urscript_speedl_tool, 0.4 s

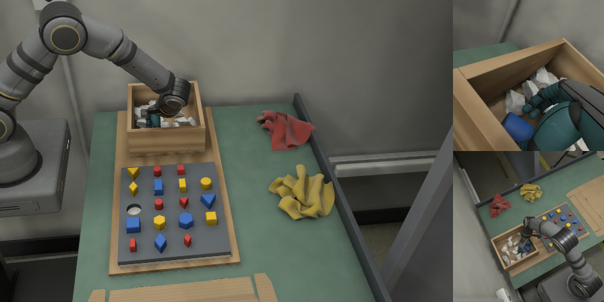R -174 844 993, -15 98 -15, -39 8 92, 43, tips 13 11 104, 18 67 106, 4 67 105. Base. Camera 897, 3 67 74, 100 -5 0

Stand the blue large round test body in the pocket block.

speedl(in_tool([-0.008, -0.002, 0.002, 0.08, 0.59, -0.06]), a=5)
rq_move(119)
set_thumb([0.000, 0.000, 0.000])
set_index([0.000, 0.000, 0.000])
set_middle([0.000, 0.000, 0.000])
set_base([0.000, 0.000, 0.000])
